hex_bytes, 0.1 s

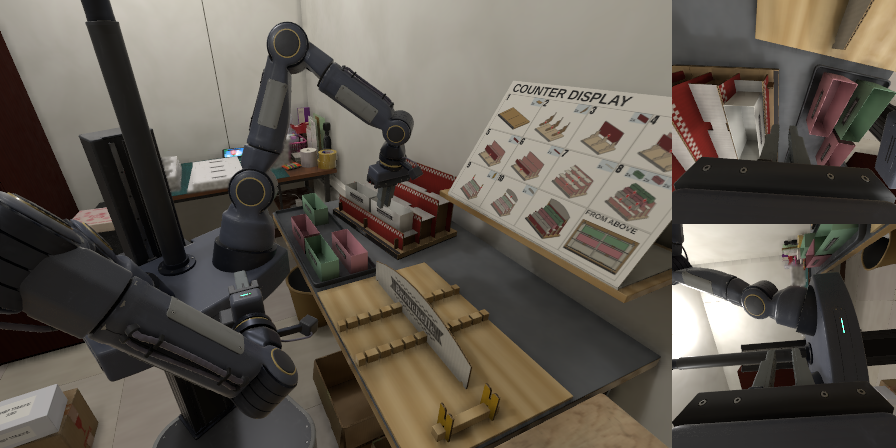R -190 395 509, -36 0 93, 0 100 0, 22. L 121 410 882, -10 97 20, -88 0 -47, 13. Base. Camera 585, -2 47 88, 100 4 0

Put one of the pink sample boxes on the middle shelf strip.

800800800800800800CC284290C8618187DC846E24800800800
